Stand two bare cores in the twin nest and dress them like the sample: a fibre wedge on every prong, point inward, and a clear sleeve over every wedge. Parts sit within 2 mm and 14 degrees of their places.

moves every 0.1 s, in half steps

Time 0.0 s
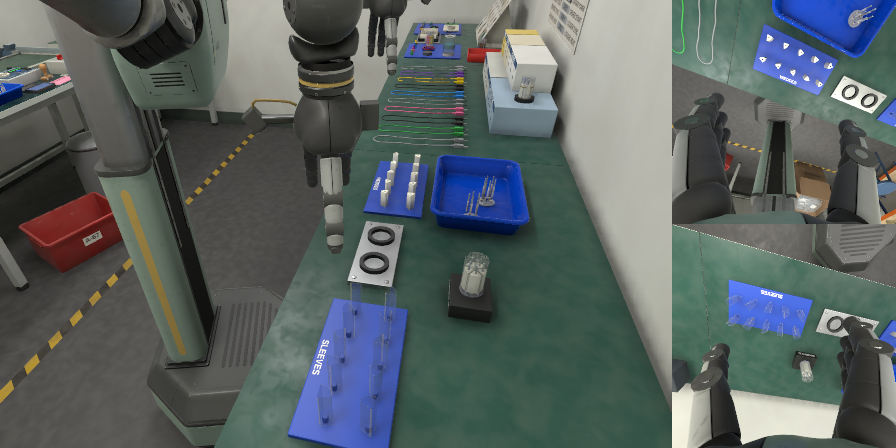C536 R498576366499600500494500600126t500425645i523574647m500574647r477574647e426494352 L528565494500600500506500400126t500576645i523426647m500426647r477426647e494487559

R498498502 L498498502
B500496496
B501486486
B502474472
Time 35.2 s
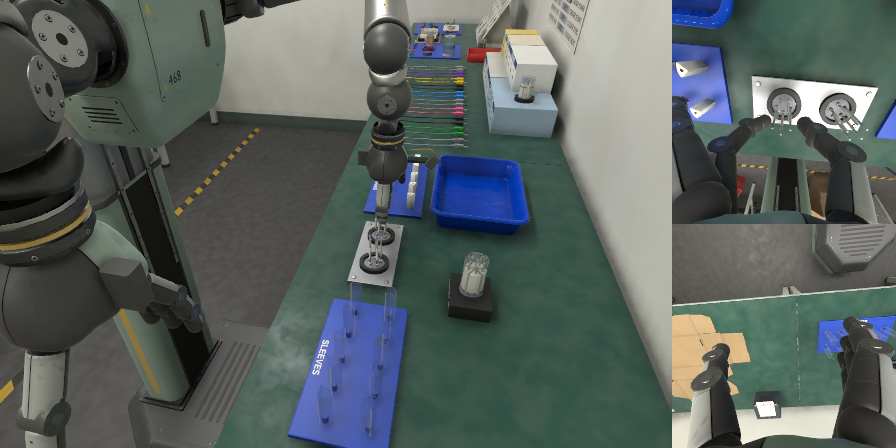C536 R456576302499600501525499597126t500425645i523574647m500574647r477574647e383494311 L524621430501600503477503403028t500524645i523398630m500478646r477399630e523518494

L509464518t500498500i500500499m500503500r500499500
L519472533t500501500i500498498m500498501r500497497e493466524
L526484549500502500500t500501501r500498499e491460532
L532490559500504500500
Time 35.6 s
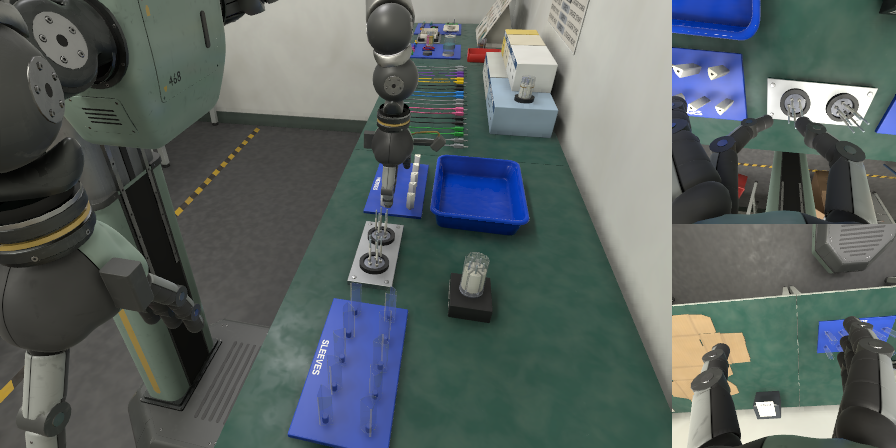C536 R456576302499600501525499597126t500425645i523574647m500574647r477574647e383494311 L527615437501600503476504403026t500523644i523398629m500479646r477398629e522511500

L536498565502508500500
L540504567502508500500
L546504566500508500500
L546506566500508500500
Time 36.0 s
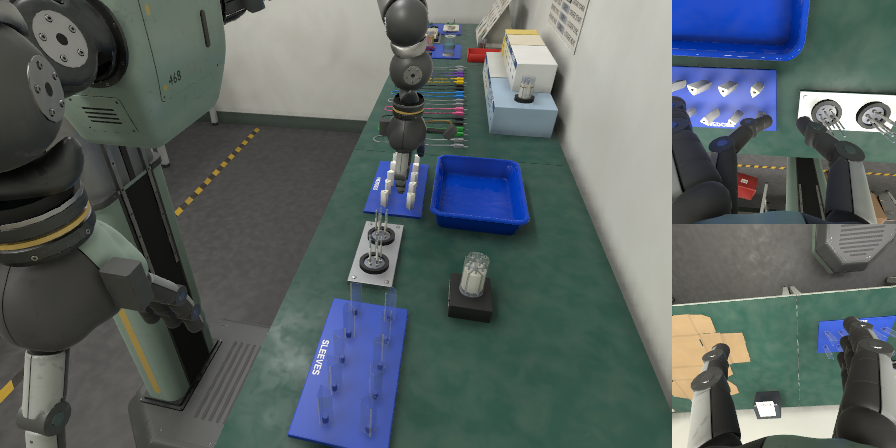C536 R456576302499600501525499597126t500425645i523574647m500574647r477574647e383494311 L537616451501600504470504405027t500524645i523398629m500479646r477397629e521510512

L532514553502506498500
L515524537
L505522522
L503516516
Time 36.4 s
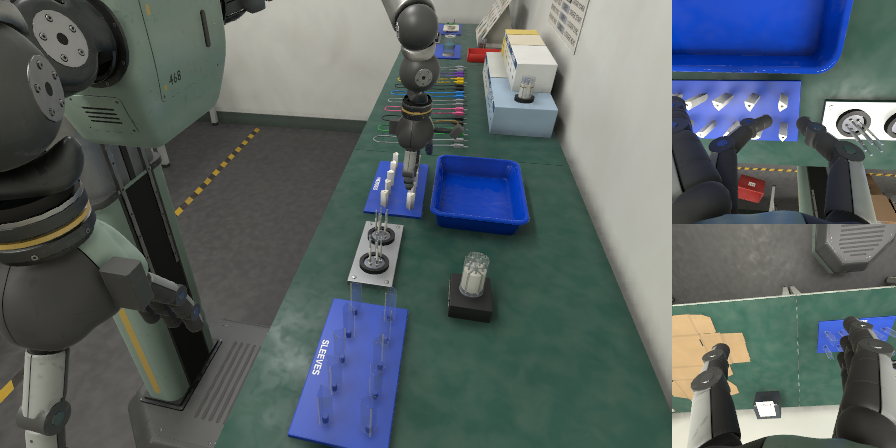C536 R456576302499600501525499597126t500425645i523574647m500574647r477574647e383494311 L541620459502600505468505405027t500524645i523398629m500479646r477397629e520513517

L502510510
hold
hold
hold
hold
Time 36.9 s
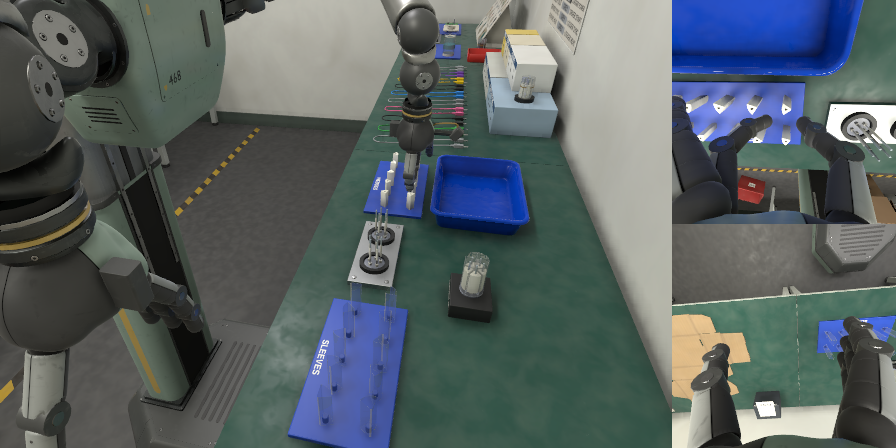C536 R456576302499600501525499597126t500425645i523574647m500574647r477574647e383494311 L542621460502600505468505405027t500524645i523398629m500479646r477397629e520513518

hold
R498500504
R498504504502500498500 L498498502
R498508506504502498500
R498512508506502496500e496522490
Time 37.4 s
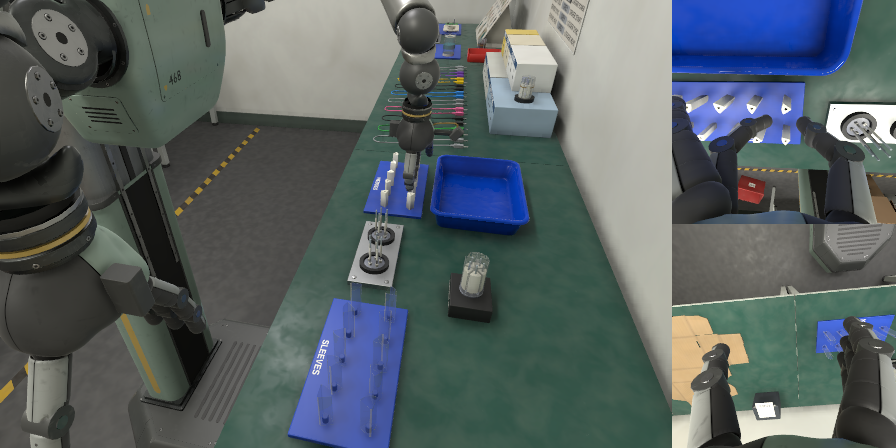C536 R456578302500600503526497597126t500425645i523574647m500574647r477574647e383495311 L542621460502600505468505405027t500524645i523398629m500479646r477397629e520513518

R500518512508502496500
R502522514508502494500e494534488
R505524518510502494500
R507528524512500494500e495544484
